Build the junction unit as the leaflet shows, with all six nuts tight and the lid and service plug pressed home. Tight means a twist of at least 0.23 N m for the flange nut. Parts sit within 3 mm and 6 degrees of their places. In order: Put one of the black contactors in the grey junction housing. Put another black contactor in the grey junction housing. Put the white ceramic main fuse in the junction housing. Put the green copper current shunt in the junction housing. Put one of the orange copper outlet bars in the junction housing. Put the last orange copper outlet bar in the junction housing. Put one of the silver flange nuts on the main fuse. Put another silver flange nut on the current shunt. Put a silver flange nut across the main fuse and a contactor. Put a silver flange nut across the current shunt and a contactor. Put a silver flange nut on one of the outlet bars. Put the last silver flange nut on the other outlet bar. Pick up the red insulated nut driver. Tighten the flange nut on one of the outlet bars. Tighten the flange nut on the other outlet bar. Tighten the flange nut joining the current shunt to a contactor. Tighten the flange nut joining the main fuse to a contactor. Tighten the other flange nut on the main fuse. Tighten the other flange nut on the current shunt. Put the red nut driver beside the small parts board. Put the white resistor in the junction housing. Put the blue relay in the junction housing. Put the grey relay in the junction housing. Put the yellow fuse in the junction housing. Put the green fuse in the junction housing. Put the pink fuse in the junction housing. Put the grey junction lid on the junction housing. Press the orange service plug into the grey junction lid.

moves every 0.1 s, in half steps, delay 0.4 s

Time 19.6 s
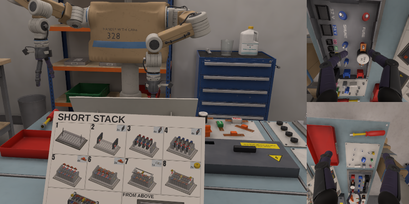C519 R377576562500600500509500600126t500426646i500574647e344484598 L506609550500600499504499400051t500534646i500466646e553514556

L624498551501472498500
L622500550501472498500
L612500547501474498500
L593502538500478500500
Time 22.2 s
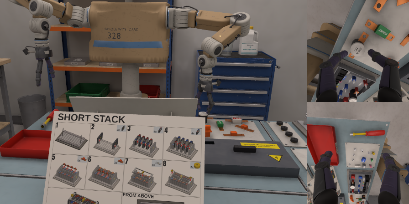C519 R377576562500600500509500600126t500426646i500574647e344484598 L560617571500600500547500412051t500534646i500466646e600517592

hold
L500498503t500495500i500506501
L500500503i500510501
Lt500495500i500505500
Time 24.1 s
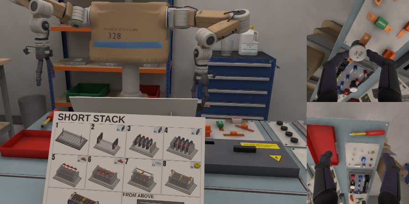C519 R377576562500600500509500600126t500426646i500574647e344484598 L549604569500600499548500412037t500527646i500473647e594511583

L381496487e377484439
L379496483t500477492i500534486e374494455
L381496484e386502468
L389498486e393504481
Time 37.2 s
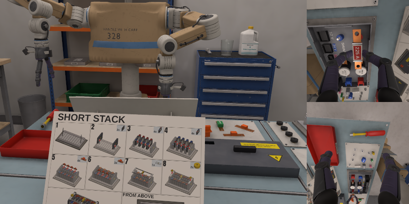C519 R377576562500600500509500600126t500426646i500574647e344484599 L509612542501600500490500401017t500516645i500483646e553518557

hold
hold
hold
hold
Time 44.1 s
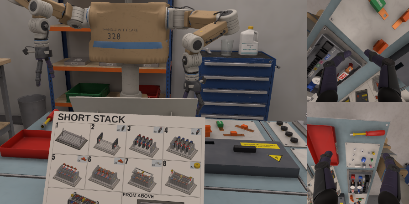C519 R377576562500600500509500600126t500426646i500574647e344484599 L549609551506600503574498433033t500525646i500476646e585512573

L585514524496446502500e540512570
L561530517496460502500
L535542511497476500500
L516538506
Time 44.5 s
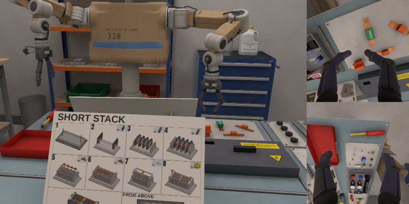C519 R377576562500600500509500600126t500426646i500574647e344484599 L570609556501600502597499475033t500525646i500476646e599513591

L503528503
L497516503500500500500
L497508503
L499502502
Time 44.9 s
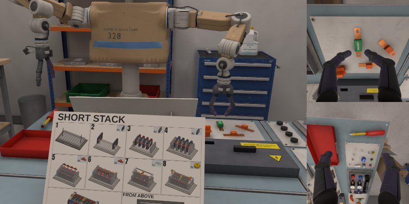C519 R377576562500600500509500600126t500426646i500574647e344484598 L580617559500600500600500495033t500525646i500476646e602516596

L499500502
hold
hold
hold
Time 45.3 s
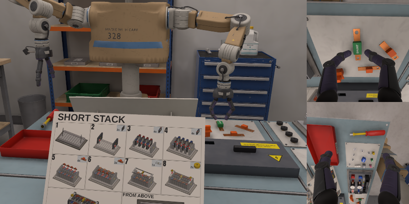C519 R377576562500600500509500600126t500426646i500574647e344484598 L580620559500600501600500495033t500525646i500476646e602517595

hold
hold
L496496502
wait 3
L499512502
L497524503
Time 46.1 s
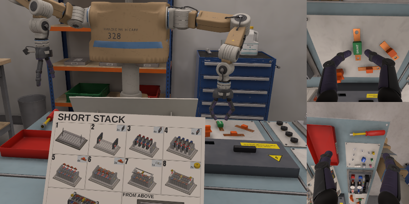C519 R377576562500600500509500600126t500426646i500574647e344484598 L579621559500600500600500495033t500525646i500476646e601517595

L499528504
L497524503
L499516502
hold
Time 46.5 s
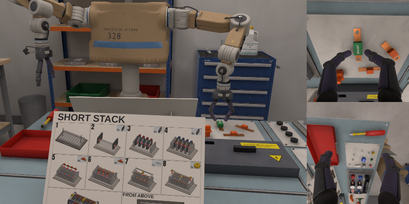C519 R377576562500600500509500600126t500426646i500574647e344484598 L579624559500600501600500495033t500525646i500476646e601518594

hold
hold
Lt500495500i500509500
L499498502
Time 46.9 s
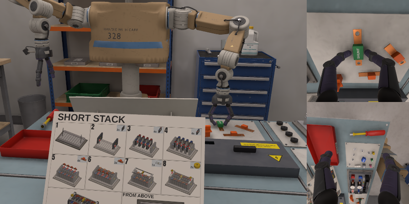C519 R377576562500600500509500600126t500426646i500574647e344484598 L579628559500600501600500495033t500525646i500476646e600520592

Lt500495500i500504500
Lt500499500i500501500
Lt500488496i500516494
L499494504t500477490i500533484
L499478504t500469483i500543473
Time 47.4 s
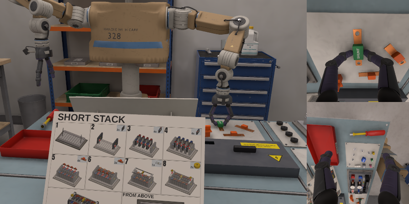C519 R377576562500600500509500600126t500426646i500574647e344484598 L579628558500600500600500495024t500521646i500481647e600520592

L499454502t500470484
L492430501500506500500t500470484i500542473
L479416501500514500500
L452434502500532500500
L423460501500550500500e481486461
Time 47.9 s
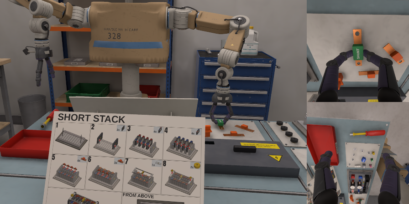C519 R377576562500600500509500600126t500426646i500574647e344484598 L579623559500600500600500495019t500518645i500483646e601518594

L409482500500560500500e466488438
L409492500501560498500e458494431
L408496501500560500500
L409496503502560501500
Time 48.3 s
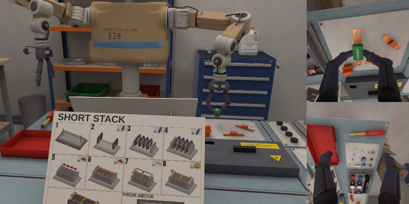C519 R377576562500600500509500600126t500426646i500574647e344484598 L569610559500600499596500473019t500518645i500483646e601514593

L409498503502562501500
L409498500502562501500
L411496501499560502500
L411496501499560502500
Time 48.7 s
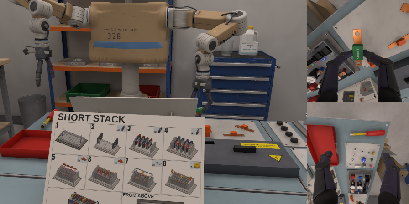C519 R377576562500600500509500600126t500426646i500574647e344484598 L550609558501600500575499433019t500518645i500483646e591514579

L412498502500560500500
L413498501502558501500e418498455
L419498500500554503500e421494463
L432500501499546502500e434500473
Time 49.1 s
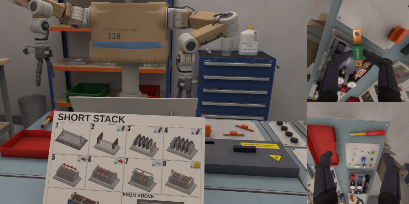C519 R377576562500600500509500600126t500426646i500574647e344484598 L530610558500600500536500407019t500518645i500483646e576515566

L456514503499532502500
L479524503499516502500
L495516503
L502504501
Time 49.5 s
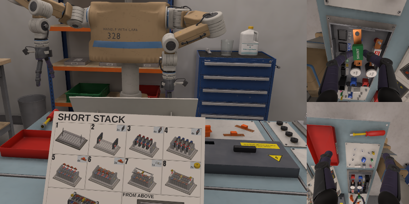C519 R377576562500600500509500600126t500426646i500574647e344484599 L513610558500600500497500400019t500518645i500483646e560515558

L503498500500500500500
hold
hold
hold
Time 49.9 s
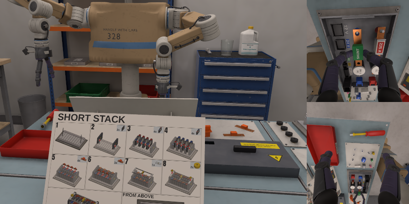C519 R377576562500600500509500600126t500426646i500574647e344484599 L510614558499600500490500401019t500518645i500483646e556518558

hold
L503498503
L505498504
hold
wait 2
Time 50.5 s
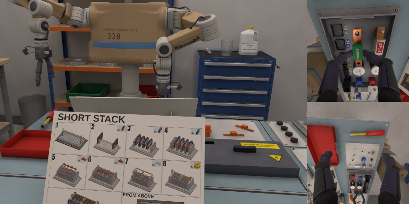C519 R377576562500600500509500600126t500426646i500574647e344484599 L510614558500600500490500401019t500518645i500483646e556517558

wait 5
L500498503
L499500502
L499504502
L500508503
L503508503
L503506503
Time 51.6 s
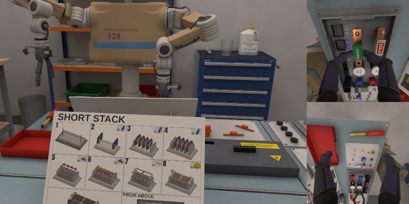C519 R377576562500600500509500600126t500426646i500574647e344484599 L510614558500600500490500401019t500518645i500483646e556518558

L502506501
L500504503
L500500503
hold
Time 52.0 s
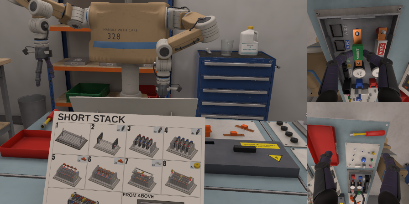C519 R377576562500600500509500600126t500426646i500574647e344484599 L510616558500600500490500401019t500518645i500483646e556519558

hold
L502504501
L502512501
L502512501
L502506501t500471485i500543472
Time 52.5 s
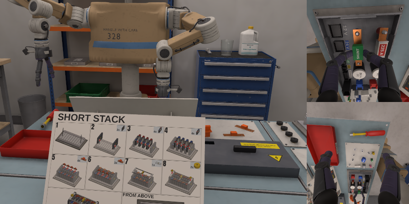C519 R377576562500600500509500600126t500426646i500574647e344484599 L510617558500600500490500401019t500518645i500483646e556520558

hold
L500500503
hold
hold
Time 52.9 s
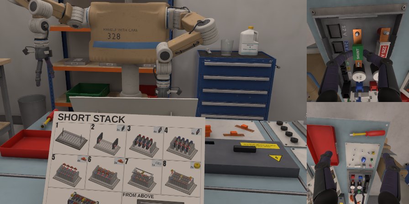C519 R377576562500600500509500600126t500426646i500574647e344484599 L510620558500600500490500401019t500518645i500483646e556522558

Lt500485494i500524489
L500498503t500500499i500501500
Lt500502500i500498500
Lt500503500i500497500
Lt500501500
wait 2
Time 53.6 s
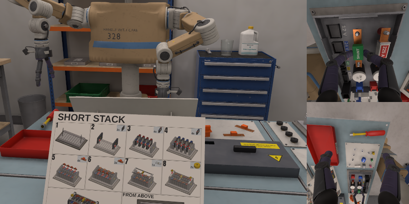C519 R377576562500600500509500600126t500426646i500574647e344484599 L510620558500600500490500401023t500521645i500481646e556522558

Lt500499500
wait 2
L503476503t500499500i500501500
L510454501
L539446491
L572450479501498498500t500501500i500499500
L602470471501496498500i500498500
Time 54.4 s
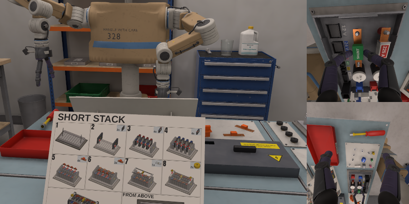C519 R377576562500600500509500600126t500426646i500574647e344484599 L510619558500600500490500401025t500521645i500479646e556521558

L619490466500496500500t500502501e588480545
L626498464500496500500
L626498464498496499500
L625498466498494499500
